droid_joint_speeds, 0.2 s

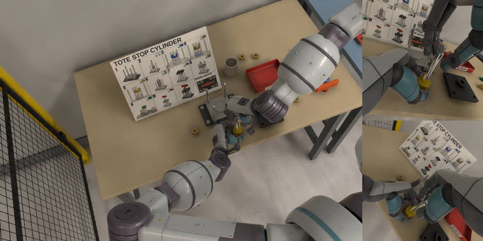R joints 129 24 -119 125 46 -67 102, 596 64 139, 0 -2 -100, 97 23 -1, 27, tips 21 34 153, 34 81 154, 9 81 154. L joints -66 127 47 121 -28 -30 173, 598 68 34, 3 -76 -65, -100 -4 0, 22, tips 21 -28 153, 23 -85 155, 9 -56 79. Torso joints 451. Base. Camera 121 444 1350, 44 -14 -89, -52 -85 -12

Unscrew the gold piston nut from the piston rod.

[0.23, 0.23, -0.37, -0.15, 0.05, 1.62, -1.75, 0.78, 0.000, 0.000, 0.000, 0.000, 0.000, 0.000, 0.000, 0.000, 0.000, -0.07, 0.00, 0.02, -0.03, -0.04, 0.01, 0.02, 0.94, 0.000, 0.000, 0.000, 0.000, 0.000, 0.000, 0.000, 0.000, 0.000, 0.016, 0.000, 0.000, 0.00]
